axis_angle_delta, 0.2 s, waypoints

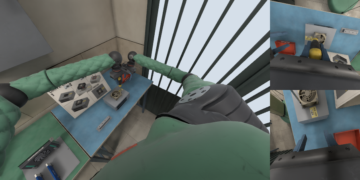R 684 -402 163, -12 41 -91, 96 28 0, 60. L 602 -272 256, 1 0 -100, -21 98 -1, 29. Base. Head -38 50. Camera 125 -55 772, 50 -39 -77, -62 -79 0

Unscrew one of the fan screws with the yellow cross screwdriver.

right position: 0.0 0.0 0.0
left position: 0.0 -0.1 -0.3; rotation: 0.00 0.04 1.00 19.0; gripper: 0.0
base: 0.0 0.0 0.0
